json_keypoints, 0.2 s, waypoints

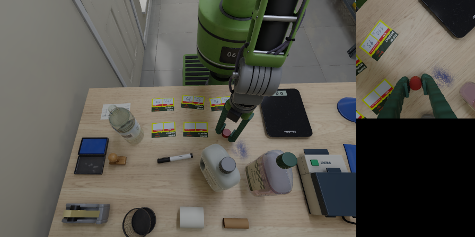R 550 -75 55, 0 0 -100, 60 80 0, 30. Camera 788 -214 681, -43 -6 -90, -2 100 -6
{"arm": {"points": [549.5, -74.7, 174.7, 535.2, -94.9, 54.7, 565.0, -55.0, 54.7]}}

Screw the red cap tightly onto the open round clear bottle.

{"arm": {"points": [549.1, -90.5, 212.8, 543.3, -99.1, 92.8, 554.4, -81.0, 92.8]}}
